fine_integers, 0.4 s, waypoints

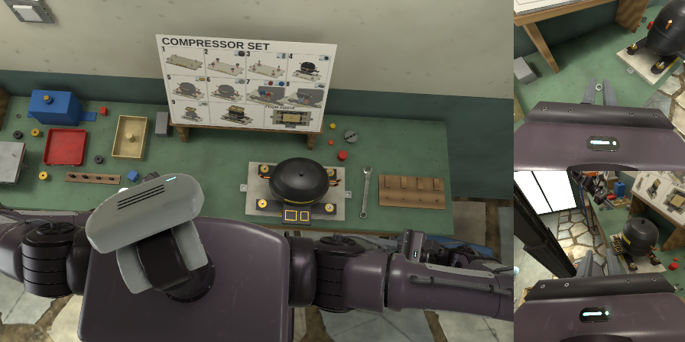R 175 -368 251, 19 90 -40, 98 -21 0, 24. L 373 121 99, 61 -59 -53, -69 -72 0, 12. Base. Camera -10 -103 1339, 32 2 -95, 5 -100 0
17486,-36766,25062,-16891,-13707,-11025,2395,37285,12146,9939,22938,-9136,12697,1242,0,0,0

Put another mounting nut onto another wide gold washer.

17490,-36814,25019,-16893,-13711,-11025,2395,40585,-1964,9634,20074,-12596,11116,964,-1,-16,-1
